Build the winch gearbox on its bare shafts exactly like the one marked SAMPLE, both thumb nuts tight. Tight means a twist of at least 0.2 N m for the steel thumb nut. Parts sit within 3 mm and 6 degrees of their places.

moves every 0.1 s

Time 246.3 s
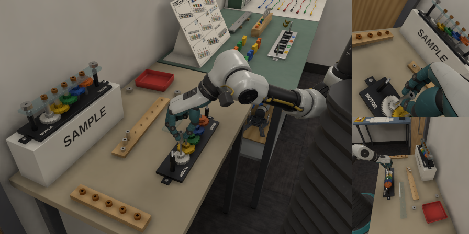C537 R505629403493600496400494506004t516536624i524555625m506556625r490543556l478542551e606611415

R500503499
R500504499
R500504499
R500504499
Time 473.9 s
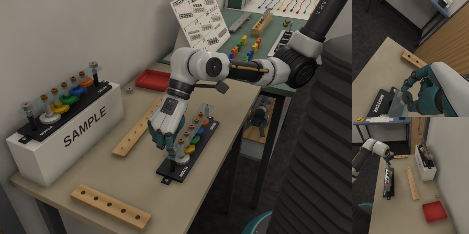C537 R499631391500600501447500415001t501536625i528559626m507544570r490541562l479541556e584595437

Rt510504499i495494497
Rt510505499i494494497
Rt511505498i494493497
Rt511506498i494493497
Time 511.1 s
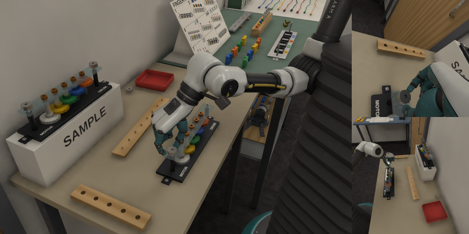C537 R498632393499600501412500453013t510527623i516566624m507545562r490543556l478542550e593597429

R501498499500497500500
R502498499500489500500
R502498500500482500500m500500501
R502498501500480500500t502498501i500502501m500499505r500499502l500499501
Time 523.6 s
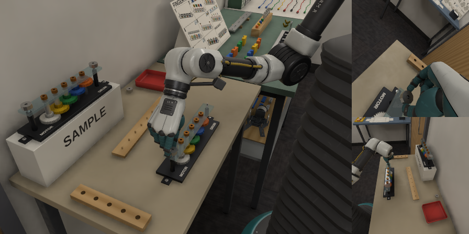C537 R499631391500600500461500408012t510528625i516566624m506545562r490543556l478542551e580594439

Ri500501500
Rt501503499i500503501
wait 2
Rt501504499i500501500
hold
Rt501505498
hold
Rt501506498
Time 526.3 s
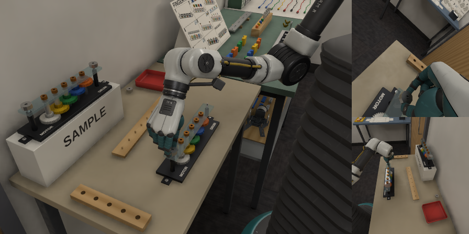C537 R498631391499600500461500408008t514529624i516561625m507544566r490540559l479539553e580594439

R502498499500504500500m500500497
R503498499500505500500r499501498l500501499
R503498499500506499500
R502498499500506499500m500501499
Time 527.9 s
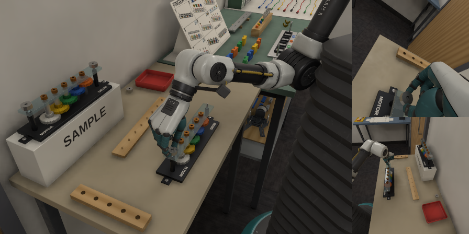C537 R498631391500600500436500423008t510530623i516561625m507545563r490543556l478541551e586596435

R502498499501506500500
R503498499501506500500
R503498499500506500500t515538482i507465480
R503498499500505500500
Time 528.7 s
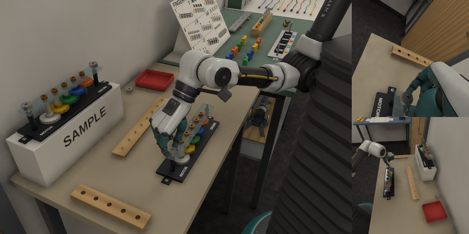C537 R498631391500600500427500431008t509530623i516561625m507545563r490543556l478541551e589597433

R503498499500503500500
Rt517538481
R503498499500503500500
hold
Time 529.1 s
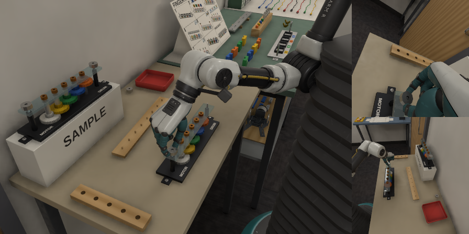C537 R498631391499600500426500433008t510530623i516561625m507545563r490543556l478541551e590597433

R503498499500502499500t518538481
R503498499500502499500
R503498499500503500500
R503498498
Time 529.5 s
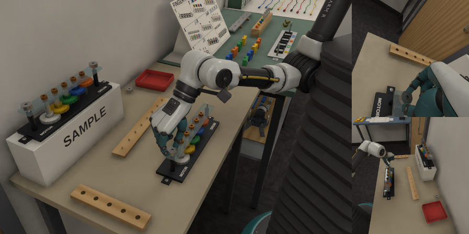C537 R498631392500600500424500435008t512529623i516561625m507545563r490543556l478541551e590597432

hold
hold
R503499498500503499500
R503498498500505499500
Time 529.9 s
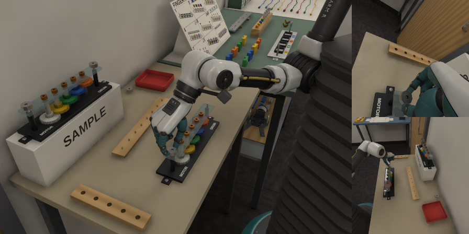C537 R498631392500600500422500437008t512529623i516561625m507545563r490543556l478541551e590597432

R503498498500506500500
R503498498500506500500
R504498498500507500500
R503498498500507500500
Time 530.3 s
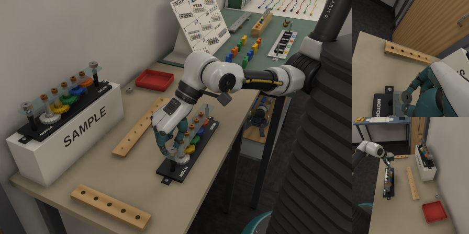C537 R498631392499600501418500443008t512529623i516561625m507545563r490543556l478541551e592597430

R503498497500506500500t517538481i508466482
R503498497500506499500
R504498498499507499500
R503498498499507500500
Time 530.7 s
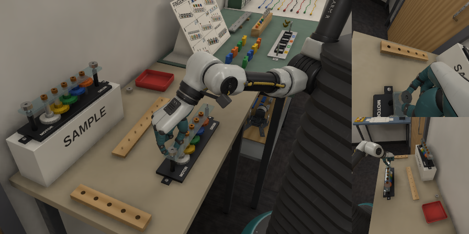C537 R498631392500600500413500450008t513529623i515561625m507545563r490543556l478541551e593597429

R503498497500505500500
R504498497500504500500
hold
R503498497499503500500
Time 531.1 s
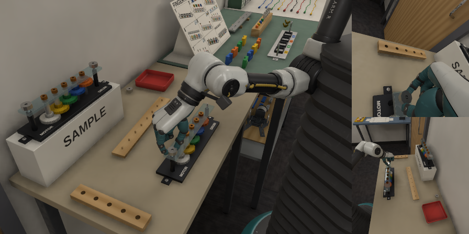C537 R498631392499600501412500453008t512529623i516561625m507545563r490543556l478541551e594597428

hold
R503498497500503499500t518539480i508467482
R503498497500503499500
R503498497500503500500
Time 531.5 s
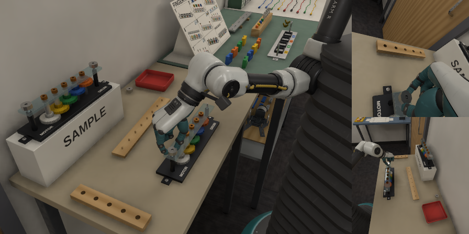C537 R498631392500600501410500456008t513529623i516561625m507545563r490543556l478541551e594597427

R503498497499503500500
R501498499500500500500
hold
hold
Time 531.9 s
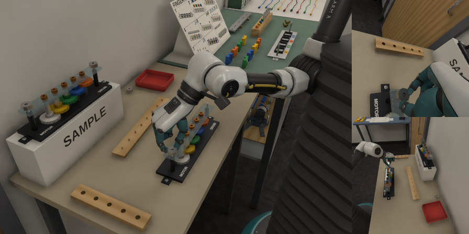C537 R498631394499600502411500455005t520531623i516558624m507545563r490543556l478541551e593597428

Rt501536482i507467481
hold
R501499498500500500500t501533483
Rt507530485i507467481
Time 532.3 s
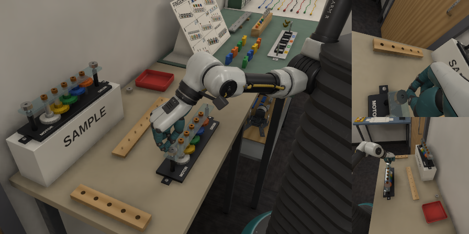C537 R496632394499600502410500455000t513551616i517553622m507545563r490543556l478541551e593597428

Rt507516492i507469481
R507498499t507516492i507470482
Rt507517491i507469481
Rt507517490i507468480
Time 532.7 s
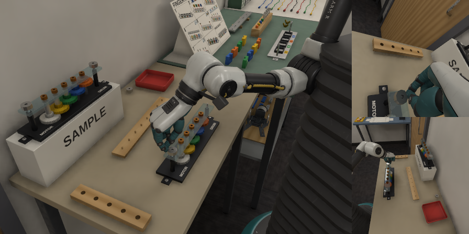C537 R496631394499600502410499456000t512552617i517553623m507545563r490543556l478541551e593597428

Rt507518490i507467480
Rt507516492i507468481
Rt505502500i503484492m500500502r500499502l500499501
Rt504478506i499510500m499499507r500499504l501498505
Rt502464507i498525501m500497508r500498509l501498508
Rt503463506i498527501m500499508
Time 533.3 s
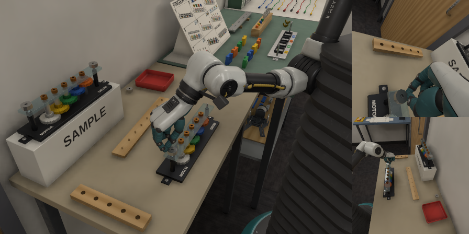C537 R497631394498600502410499456000t511545619i517561624m506543569r490541560l479539555e593597428

Rt505462505i498520501m500500505r500499505
Rt504482500i500506500r500500502l500500502
Rt501497500
Rt499504500i500498500m500500501r500500501
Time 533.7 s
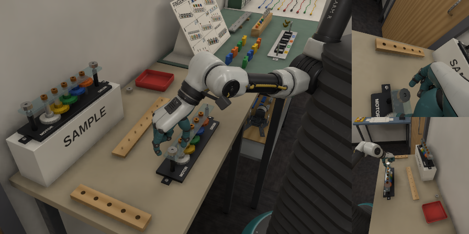C537 R498631393499600502411500455036t516510624i515580625m506543574r490541565l479539559e593597428

hold
hold
Rt500502500
hold
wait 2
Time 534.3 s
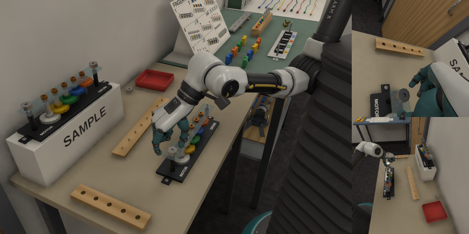C537 R498631394499600502411500455030t515515624i515578625m506543574r490541566l479539560e593597429

hold
R501499501
R501499501499500500500
hold
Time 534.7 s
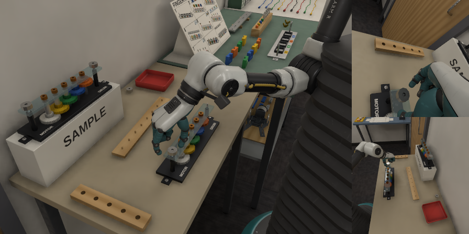C537 R498631394499600501411500455030t515516624i515578625m506543574r490541566l479539560e593597429

hold
R502496496
R503492494
R502486494
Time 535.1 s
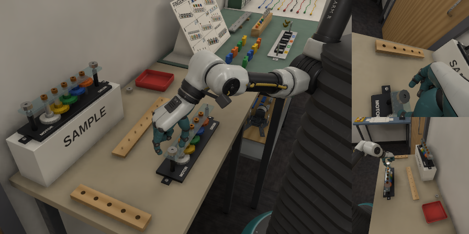C537 R498630393499600501410500455030t515516624i515578625m506543574r490541566l479539560e593597428

R500482499
R498483508
R497487518500501500500
R497493528500505500500
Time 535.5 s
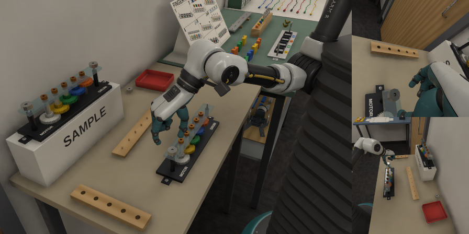C537 R497624397499600501410500457030t515516624i515578625m506543574r490541566l479539560e591597430

R495496534500509500500
R495499539500512500500
R494499542500514500500
R494499545500515500500
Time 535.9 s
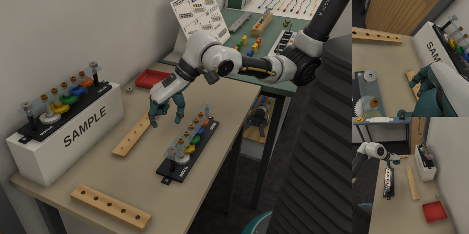C537 R494624414500600501404500473030t515516624i515578625m506543574r490541566l479539560e590598444

R492498546500516500500
R492499547500516500500
R491500549500517500500
R489501551500518500500
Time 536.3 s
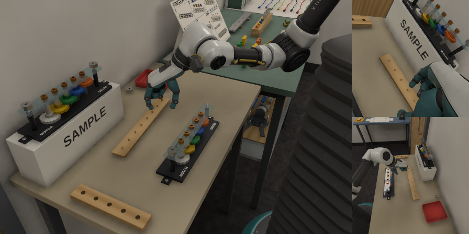C537 R491625434500600500400500497030t515516624i515578625m506543574r490541566l479539560e588595462

R488503552501518500500
R486505552501518500500
R484506550500517500500
R482507549500511500500
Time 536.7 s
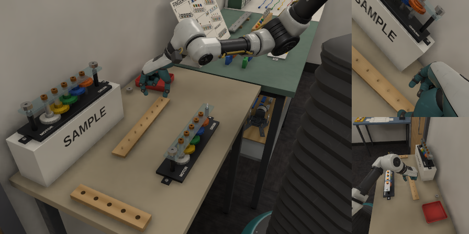C537 R484627456500600500402500521030t515516624i515578625m506543574r490541566l479539560e585589477

R482508548501505501500
R482510546
R482510541
R481509538
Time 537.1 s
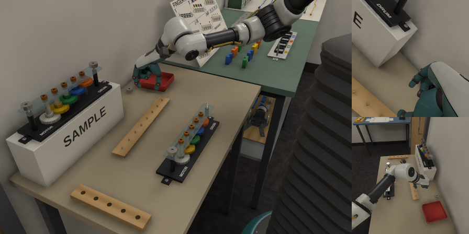C537 R477632475500600500403500524030t515516624i515578625m506543574r490541566l479539560e580581487

R481508536500500500500
R481509534
R481510531
R482512526
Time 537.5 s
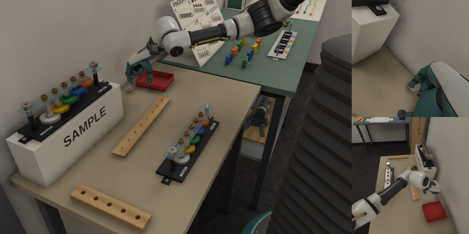C537 R468637489501600500403501524030t515516624i515578625m506543574r490541566l479539560e573578487

R485512520
R489512513
R492511509
R494508505
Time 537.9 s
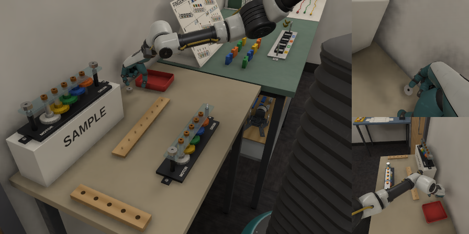C537 R464642495500600500403500524030t515516624i515578625m506543574r490541566l479539560e566577481

R496504503
R499500501
hold
hold
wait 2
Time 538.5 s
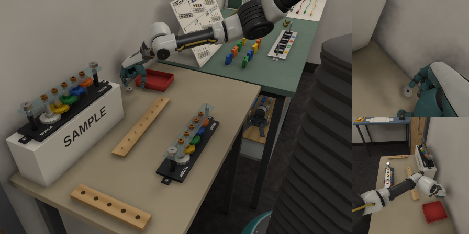C537 R462643496500600500403500524030t515516624i515578625m506543574r490541566l479539560e564576479

hold
R501497500
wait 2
R502498499
hold
R501498500
R498499501
R497500502
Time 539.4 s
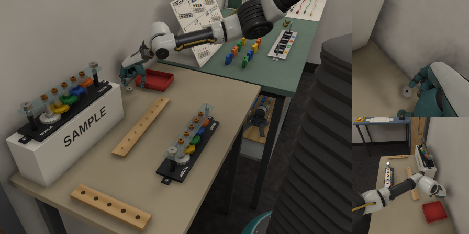C537 R462643497500600500403500524030t515516624i515578625m506543574r490541566l479539560e563576478

R497500502
R497501502500499500500
R497501502
R498502501
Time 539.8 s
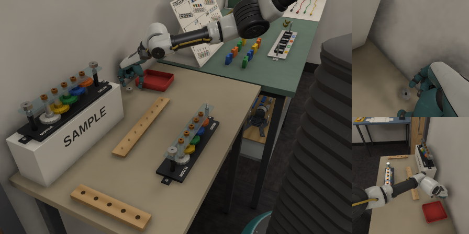C537 R460645498500600500403500523030t515516624i515578625m506543574r490541566l479539560e560574476

R499502501
R501503500
R502503500
R502504499
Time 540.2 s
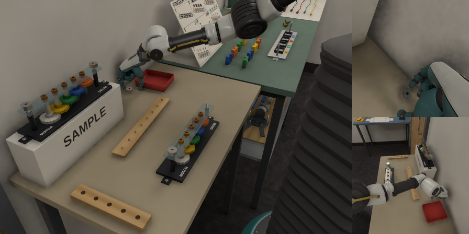C537 R460647498500600500403500523030t515516624i515578625m506543574r490541566l479539560e558573473

R502503499
R502502499
R502501499
hold
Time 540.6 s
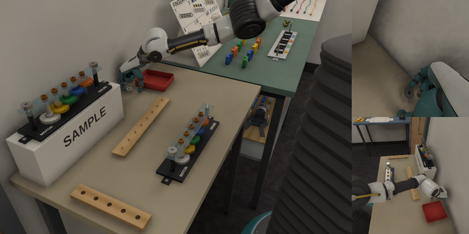C537 R459649498500600500403500523030t515516624i515578625m506543574r490541566l479539560e556573472

R502498499
hold
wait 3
R503497499
hold
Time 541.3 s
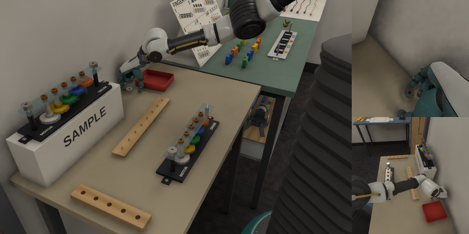C537 R460649498500600500403500523030t515516624i515578625m506543574r490541566l479539560e556573471

hold
hold
Rt500504500i500495500
hold
hold
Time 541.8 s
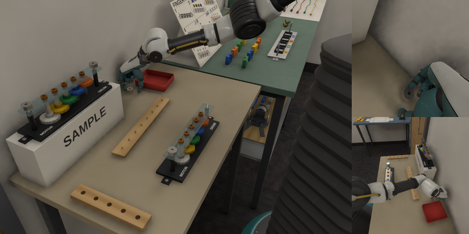C537 R460649498500600500403500523025t515519624i515574625m506543574r490541566l479539560e556573472

R503498499t500504500i500496500
Ri500496500
Rt500503500i500496500
R502497499t500503500i500496500
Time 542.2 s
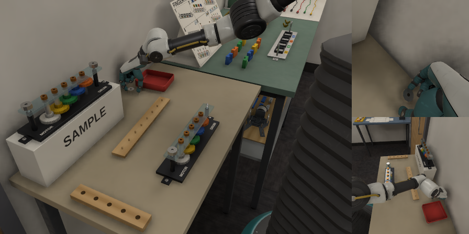C537 R460649498500600500403500523020t516522624i515571625m506543574r490541566l479539560e556573472

Rt500503500i500496500
Rt500503500i500496500
Rt499503500i500496500
Rt499504500i500496500
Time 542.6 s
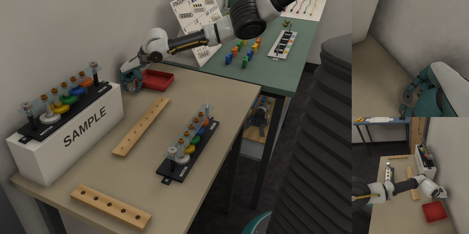C537 R460649498500600500403500523014t515525624i515567625m506543574r490541566l479539560e556573472

Ri500496500
Rt500498500i500496500
Rt500502499i500497499
Rt501507498i501493498m500500497r500500498l500500498
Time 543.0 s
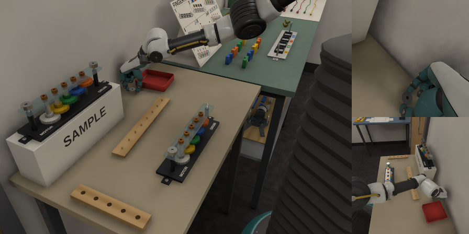C537 R460649498500600500403500523013t515526624i515564625m506543574r490541566l479539560e556573472

Rt501509498i501495498r500500497l500500497
Ri501495499m500500497
Ri501494499m500500497r500500497l501500497
Rm500500497r500500497
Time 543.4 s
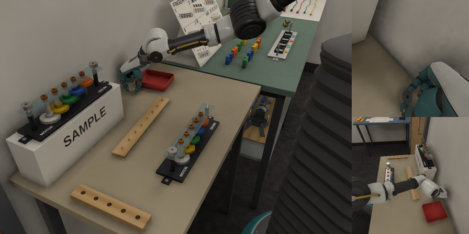C537 R460649498500600500403500523011t515528624i516564625m507544570r490541562l479539556e556573472

Rt501507499i501492498m500500497l501501498
Rt501508499m500500497r500500497l500500498
Rt501509498i501491497m500500497l500500498
Rt501510498i501491497m500500497r500501497l500500498
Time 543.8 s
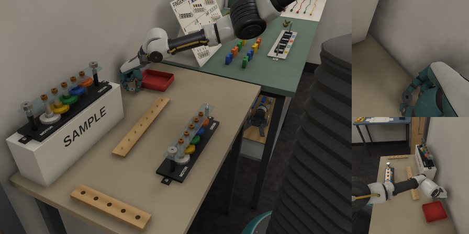C537 R460649498500600500403500523010t515528624i516563625m507544567r490540559l479539554e556573472

Rm500500497r500501497l500501498
Rm500500497
hold
Ri501491498m500501498r499501499l500501499
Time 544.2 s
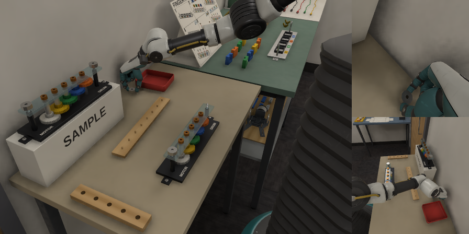C537 R460649498500600500403500523010t515528624i515563625m507544563r490541557l479540552e556573472

hold
hold
hold
hold
